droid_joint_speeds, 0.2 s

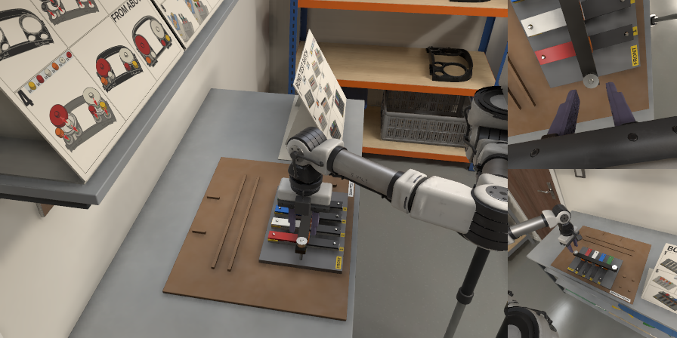R joints -83 101 87 115 78 88 59, 640 184 128, 0 0 -100, -100 3 0, 37. Torso joints 654. Base. Camera 573 1006 915, 17 -78 -60, -98 -20 -2

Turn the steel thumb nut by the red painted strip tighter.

[-0.26, 0.20, -0.39, 0.03, -0.34, 0.24, 0.14, 0.66, 0.000, 0.000, 0.000, 0.00]
